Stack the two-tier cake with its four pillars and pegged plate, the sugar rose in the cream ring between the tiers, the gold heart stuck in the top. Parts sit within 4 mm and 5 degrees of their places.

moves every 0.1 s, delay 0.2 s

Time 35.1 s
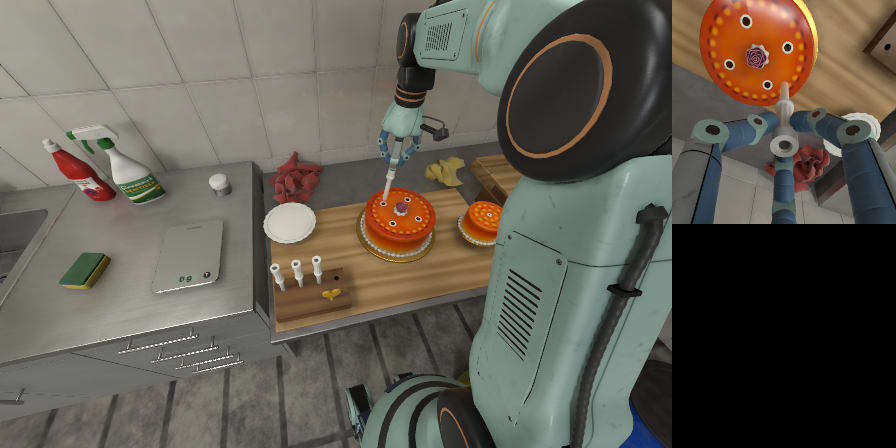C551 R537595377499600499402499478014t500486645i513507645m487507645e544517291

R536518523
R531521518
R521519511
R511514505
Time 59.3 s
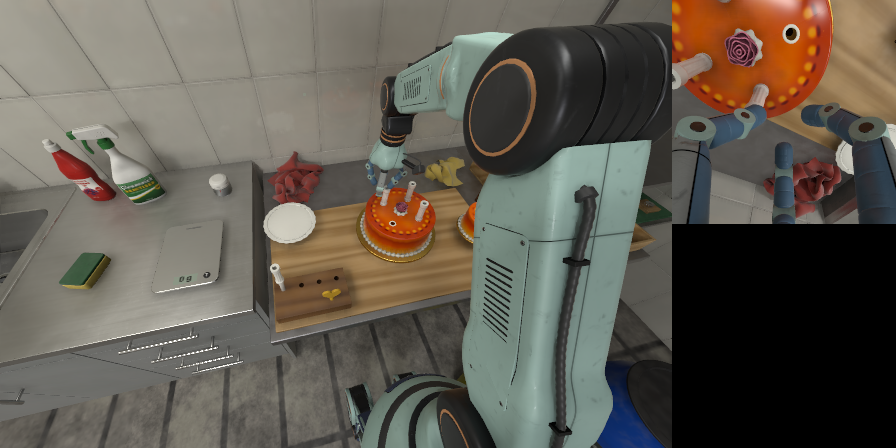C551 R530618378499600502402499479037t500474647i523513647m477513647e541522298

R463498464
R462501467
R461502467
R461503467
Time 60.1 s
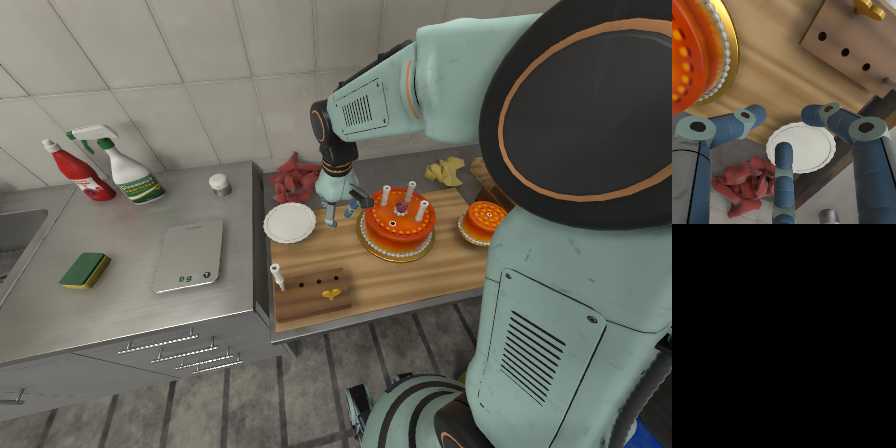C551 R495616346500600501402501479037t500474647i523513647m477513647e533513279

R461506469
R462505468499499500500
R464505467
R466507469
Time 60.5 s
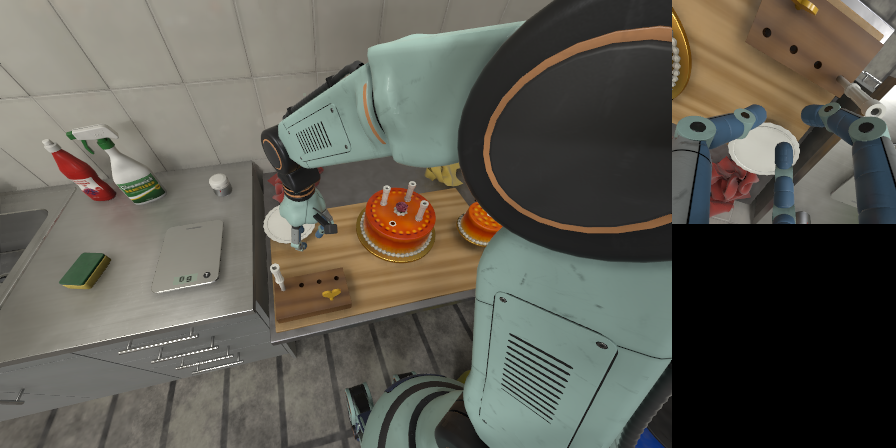C551 R479619334500600501402501479037t500474647i523513647m477513647e529513277

R473509475499500501500
R482509485
R490507492
hold
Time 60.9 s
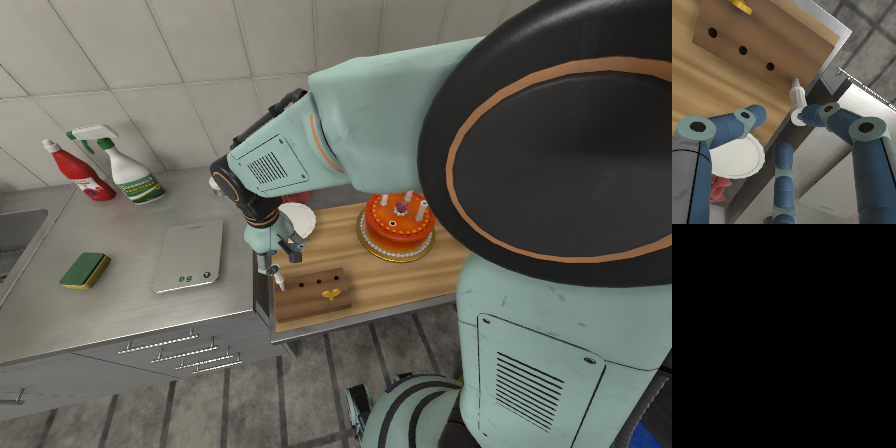C551 R465621321501600501402501478037t500474647i523513647m477513647e524514275

hold
hold
R501505500
R501512500
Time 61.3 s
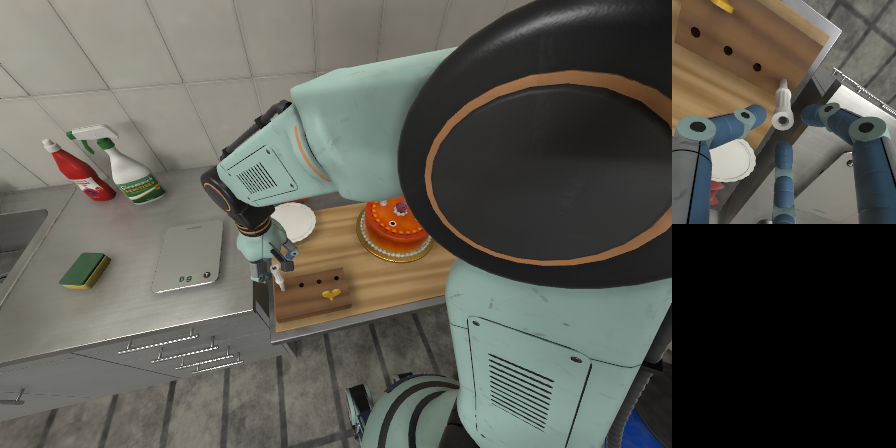C551 R462623319500600500402500478037t500474647i523513647m477513647e522514275

R500517501
R499519501499501500500
R499516501
R500511500500500500500
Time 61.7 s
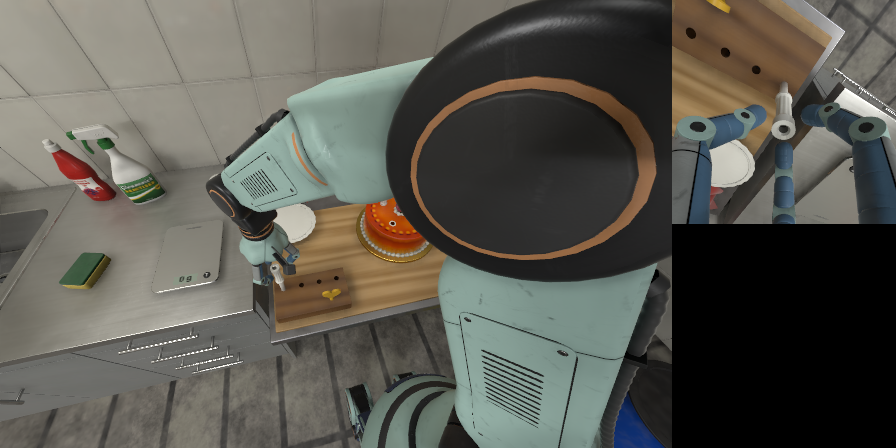C551 R462628319500600500402500478037t500474647i523513647m477513647e520516277

R500505500
hold
hold
Rt500507500i495497500m506497500
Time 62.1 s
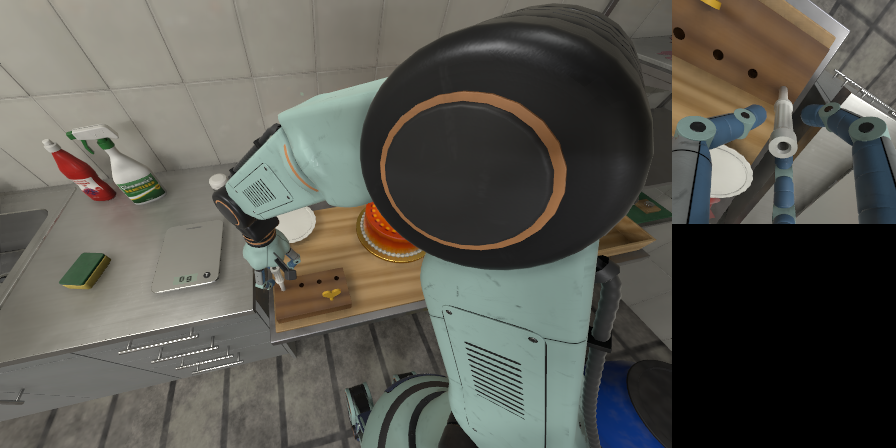C551 R462633319500600499402500479037t500474647i523513647m477513647e518517279

Rt500504499i498499499m503499499
Rt500506498i494496498m507496497
Rt500505500i496498500m505497500
Rt500504501m503498501
Rt500503501i498499501m502499501
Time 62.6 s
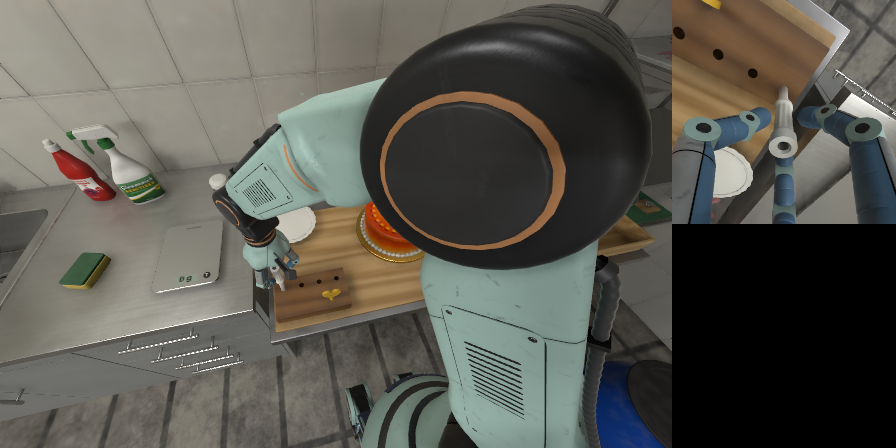C551 R462633319500600500402500479028t500479646i519511646m481511646e518517279

Rt500503500i496498500m503498500
Rt500502499i498499499m503498499
Rt500506498i494496497m507496497
Rt500502499i498499499m502499499
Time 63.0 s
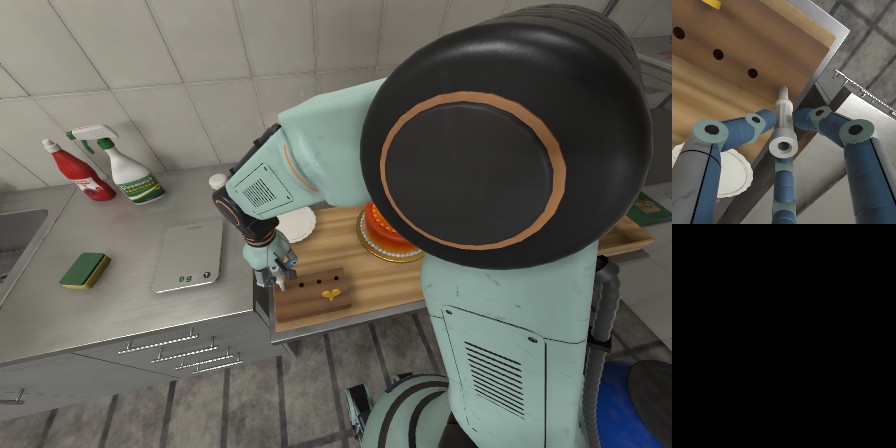C551 R462633319500600500402500479019t500483647i516509647m485509647e518517279

Rt500504498i495497498m505497497
Rt500505498i493496497m507496497
hold
hold
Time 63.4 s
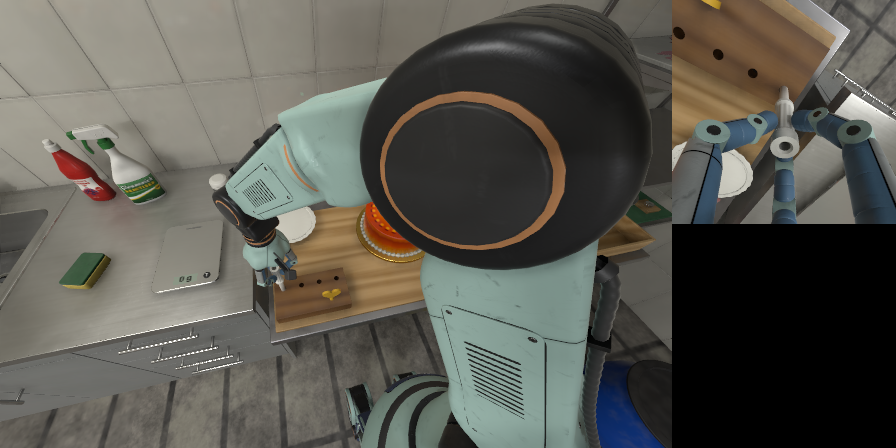C551 R462633319500600500402500479015t500485646i514508646m487508646e518517279

R500493500
R499485500
R500478500
R503474502
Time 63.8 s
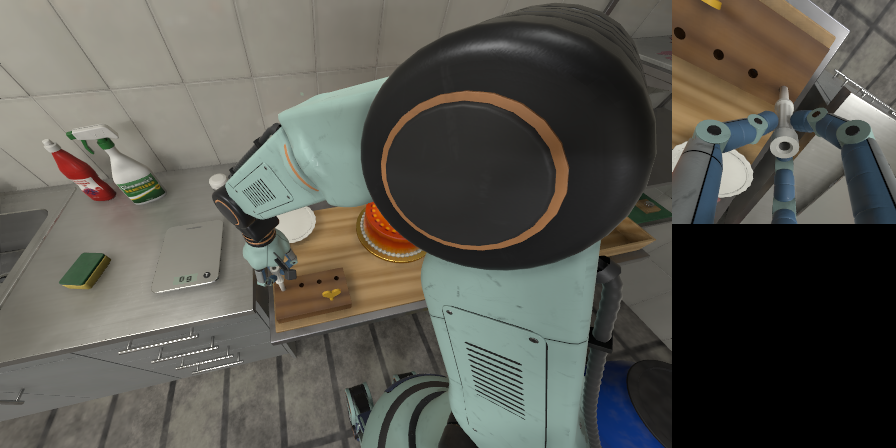C551 R462632319500600500402500479014t500485646i513508646m487508646e519517278

R514474508
R526478514
R537479520
R543481524
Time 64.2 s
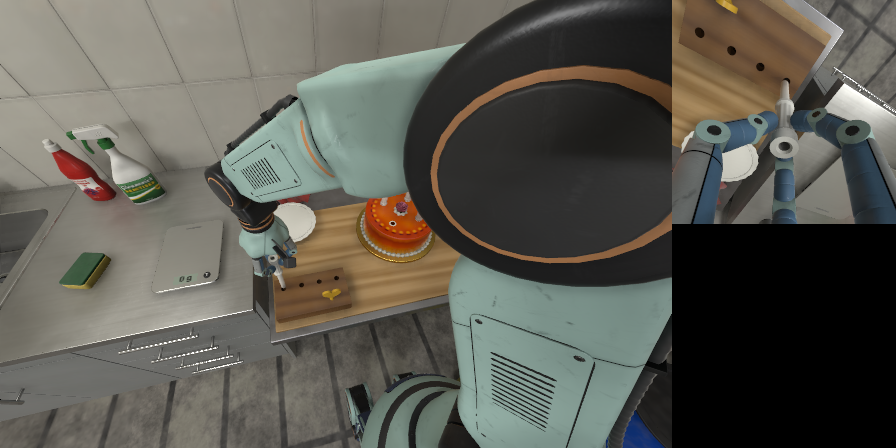C551 R465621320500600500402500479014t500485646i513508646m487508646e524514275

R544484526t500506497i493497497m507495496
R544487526i492496496m508494495
R546490526t500507497i491495496m509494495
R548492526
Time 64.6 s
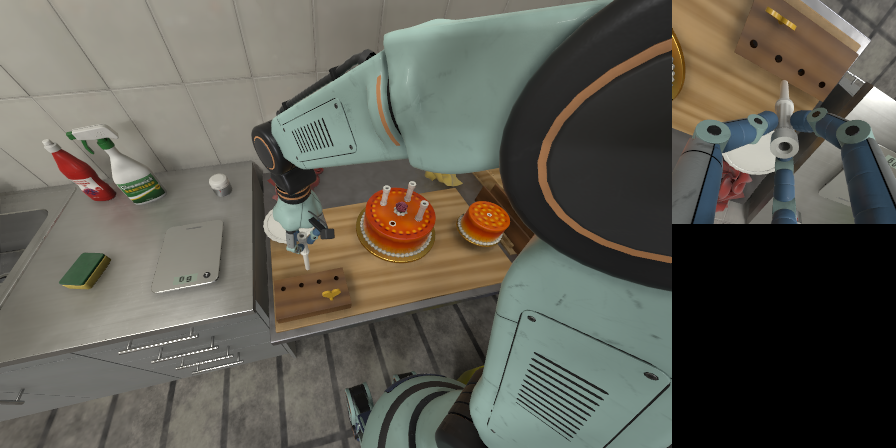C551 R482613330499600499402499479014t500485646i513508646m487508646e533511272

R546494528t500508497
R543494529i491495495
R544495529
R548495530
